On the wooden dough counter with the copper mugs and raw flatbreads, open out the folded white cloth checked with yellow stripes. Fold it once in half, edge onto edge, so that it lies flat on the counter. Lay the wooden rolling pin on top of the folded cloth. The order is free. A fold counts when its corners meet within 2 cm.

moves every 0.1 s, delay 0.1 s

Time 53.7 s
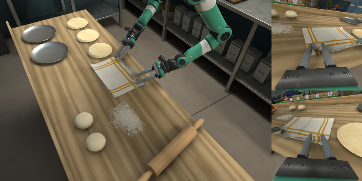C546 R472700509449536422423522560032e533644598 L500701462409536481472478593032e605642487

R505485503 L505485503500501500500
R507483505500498500504e498488516 L508482504500501500504
R509484512501499499500e502484517 L514483503500500500500e516484497
R509486520501501499512e507480517 L521486501500498499508e517480502
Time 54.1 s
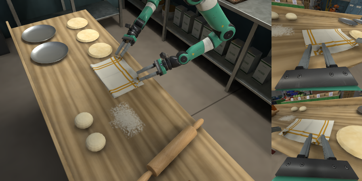C546 R473695510450536421422522559032e533641601 L502695463408536482473478594036e608640486

R509489529502504499500e516476516 L530489497500495498500e517475510
R508491535502507499504e522472513 L534491494501492497504e517473517
R507493534502508498500e522474509 L532492493501491497500e514475519
R505494527502507499500e518479505 L526494494501492498500e509480517
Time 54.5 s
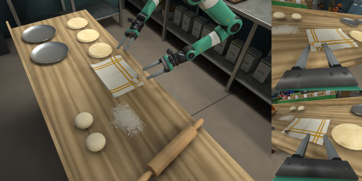C546 R477691520447539425426522564048e538634607 L512692462411539477467478592048e614632489

R502497516501505499500e511487502 L515497496500495499500
Re505495500 L507499497
R499500502
hold
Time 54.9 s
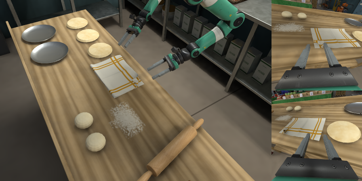C546 R478690525444541428430522568048e543628608 L518690461413541472461478589048e617627493

hold
hold
L491501502501503498493
L484502503501505496476
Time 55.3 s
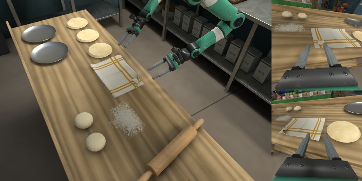C546 R478690525443541428430522568048e543628608 L518690461413541472461478589048e617627493

L478502503501506495500
L479502504502506494500
L479502505502506494500e492514489
L480502506502506495500e490515491
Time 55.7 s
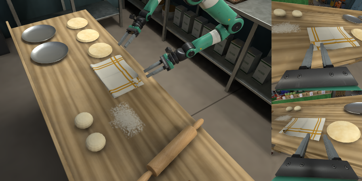C546 R478690525443541428430522568048e543628608 L511691462414546479466479592024e615631488

L479503506501506495485e489516490
L474504507501507494500e486521474
L467505507501507492500
L462506507501507490492
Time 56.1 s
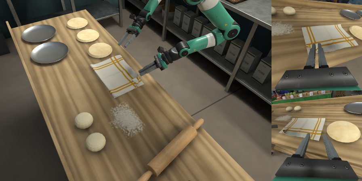C546 R478690526443541428430522568048e543628608 L503692465416552486472480594008e612636484

L463507508501506491500
L468510508501505492500
L478514505
L487518503
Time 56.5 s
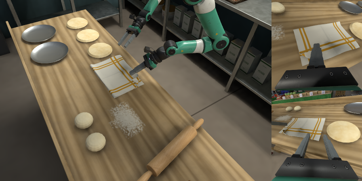C546 R478690526443541428430522568048e543628608 L490695467421561492476481595000e601647477

L494519501
L498517500
L504511497500499500500
L510506494500497500500
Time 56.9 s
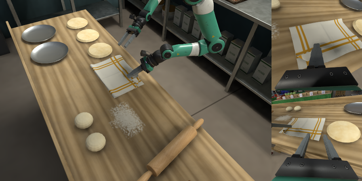C546 R478690525443541428430522568048e543628608 L488701467422562493476481595000e596650476

L517502490500495500500
L521501488500494500500
L524500488500493500500
L526500489500493500500
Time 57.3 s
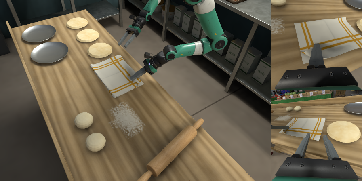C546 R478690525444541428430522568048e543628608 L493702464422562488471481594000e599648478

L527500490500492500500
L528501491500492500500
L525501492500493500500
L520500494500494500500e512488506
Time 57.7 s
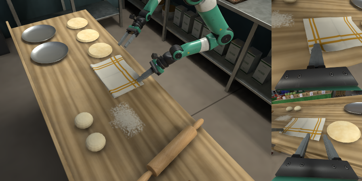C546 R478690525444541428430522568048e543628608 L503703461423562482463481591000e606643482

L513500496e508493503
L508501497e504496501
L505502498500498500500
L505501499500499501512
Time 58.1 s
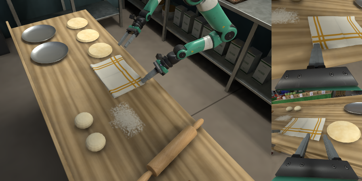C546 R478690525444541428430522568048e543628608 L508703459424562478459481589000e609639484

L509496500499498504500e503491520
L513488501497498508534e507484527
L519479502496497512500e513477526
L522474502495497515522
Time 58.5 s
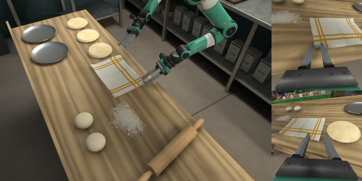C546 R478690526443541428430522568048e543628608 L511701459421557476458480589033e610637489

L521474502495498514500
L516479503496498512500
L509487502497499508500
hold
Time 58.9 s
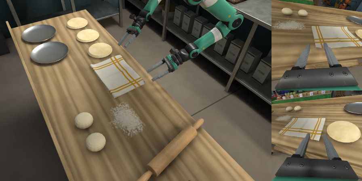C546 R478690525444541428430522568048e543628608 L518692460414543471459478589048e616628493

hold
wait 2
R500498500 L499498500
R500493500e501493499 L499493500e499493501
R500486500e501485499 L500486500e499485501
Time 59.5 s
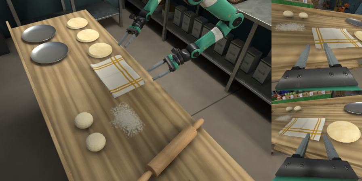C546 R478690525443541428430522568048e543628608 L518691460414540470459478589048e616627494

R500478500e500477499 L500478500e500477501
R500472500e501473501 L500472500e501472500
R500467500e501470502 L500467500e502470501
R500469500e501471502 L500469500e502470501
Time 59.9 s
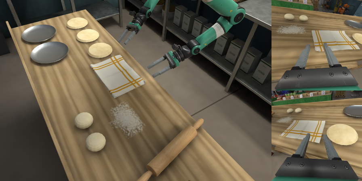C546 R478683525443541428430522568048e543621608 L518685460414540470459478589048e616621494

R500472500e501473501 L500472500e501472500
R500474500e500474500 L500474500e500474500
R500475500e500474500 L500475500e500474500
R500474500e500474500 L500474500e500474500
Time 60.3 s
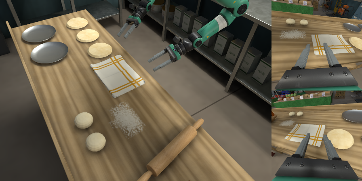C546 R478673525443541428430522568048e543611608 L518674460414541470459478589048e617611495

R500473500e500474500 L500473500e500474500
R500473500e501474500 L500473500e500474500
R500475500e500474500 L500475500e500474500
R500476500e500475499 L500476500e499475500
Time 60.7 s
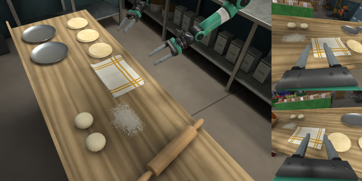C546 R478664525443541428430522568048e543602609 L518665460414540470459478589048e617602495

R500478500e499476498 L500478500e498476500
R500484500e499481498 L500484500e498481500
hold
hold
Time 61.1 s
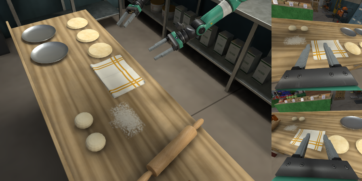C546 R478656525443541428430522568048e543594608 L518657460414540470459478589048e616593495

R500499500 L500499500
hold
hold
hold
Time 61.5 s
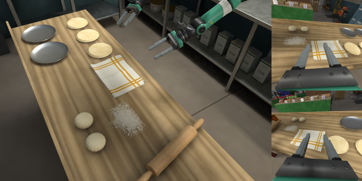C546 R478655525443541428430522568048e543593608 L518657460414540470459478589048e616593494

L496510492507493501532
L492520482514485502500
L488531472522476503500
L486537464527470505500
